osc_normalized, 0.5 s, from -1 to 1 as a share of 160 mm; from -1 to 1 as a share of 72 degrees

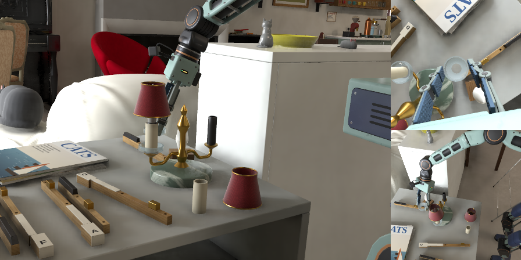R 701 212 109, 9 36 -93, 97 -24 0, 57. Camera -404 650 384, 87 -43 -23, -43 -90 5

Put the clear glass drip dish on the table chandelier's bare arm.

[-0.323, -0.405, 0.409, 0.000, 0.000, 0.000, 0.23]
